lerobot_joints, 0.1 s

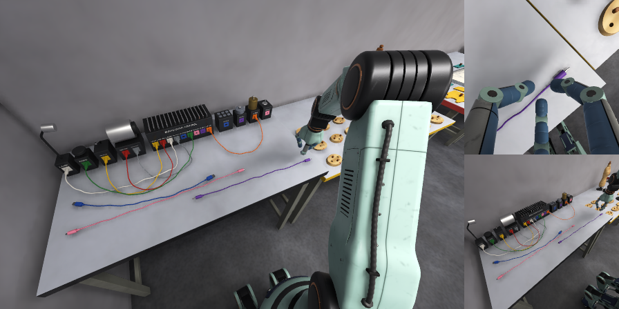R joints 35 32 95 7 35 125, 459 -333 85, 16 -12 -98, -95 -27 -12, 25, tips 0 -19 147, 20 11 147, -17 9 147. Torso joints 255. Base. Camera 47 181 681, 62 -24 -75, -37 -93 0
{"j1.pos": 34.7, "j2.pos": 32.0, "j3.pos": 94.6, "j4.pos": 7.5, "j5.pos": 34.7, "j6.pos": 125.1, "grip.pos": 17, "thumb_x.pos": 0.0, "thumb_y.pos": -19.3, "thumb_z.pos": 146.6, "index_x.pos": 19.7, "index_y.pos": 10.8, "index_z.pos": 147.1, "middle_x.pos": -16.6, "middle_y.pos": 9.4, "middle_z.pos": 147.1, "t1.pos": 254.9, "forward.pos": 0.0, "left.pos": 0.0, "turn_left.pos": 0.0}

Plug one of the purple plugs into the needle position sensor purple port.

{"j1.pos": 37.4, "j2.pos": 35.4, "j3.pos": 91.0, "j4.pos": 7.3, "j5.pos": 39.5, "j6.pos": 129.3, "grip.pos": 17, "thumb_x.pos": 0.0, "thumb_y.pos": -19.3, "thumb_z.pos": 146.7, "index_x.pos": 19.6, "index_y.pos": 10.9, "index_z.pos": 147.1, "middle_x.pos": -16.8, "middle_y.pos": 9.2, "middle_z.pos": 147.6, "t1.pos": 254.9, "forward.pos": 0.0, "left.pos": 0.0, "turn_left.pos": 0.0}
